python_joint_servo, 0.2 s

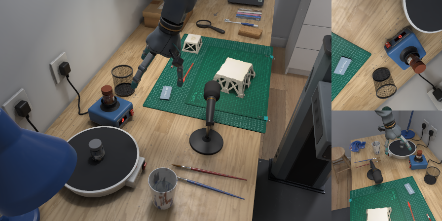R joints 79 35 85 -13 50 -13, 175 -612 230, 6 -30 -95, 18 -94 30, 142, tips 0 -82 147, 71 41 147, -71 41 147. Torso joints 478. Camera 788 -369 698, -69 -23 -68, -31 95 -1
arm.servo_j([1.384, 0.612, 1.477, -0.229, 0.866, -0.225])
arm.gripper.move(0.142)
arm.move_thumb(0.000, -0.082, 0.147)
arm.move_index(0.071, 0.041, 0.147)
arm.move_middle(-0.071, 0.041, 0.147)
torso.move(0.478)

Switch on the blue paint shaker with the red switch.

finish()
